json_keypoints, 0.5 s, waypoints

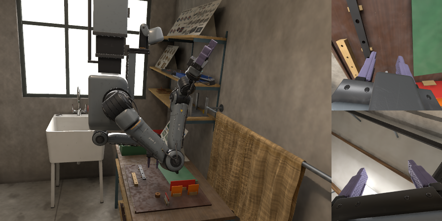R 394 -308 923, 26 -46 85, 53 80 27, 94. L 302 282 95, 0 0 -100, 97 -23 0, 48. Base. Camera 25 -1283 914, 20 95 -25, 98 -19 8
{"right": {"points": [363.4, -252.6, 820.6, 364.1, -353.3, 907.3, 424.8, -261.9, 938.1]}, "left": {"points": [301.7, 281.8, 214.6, 334.9, 274.5, 94.6, 268.7, 289.8, 94.6]}, "base": [0.0, 0.0, 0.000]}

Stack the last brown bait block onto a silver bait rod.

{"right": {"points": [363.4, -252.7, 820.7, 364.2, -353.4, 907.4, 424.9, -261.9, 938.1]}, "left": {"points": [304.9, 86.8, 201.4, 338.3, 81.8, 81.4, 271.2, 91.8, 81.5]}, "base": [-0.2, 0.0, 0.000]}
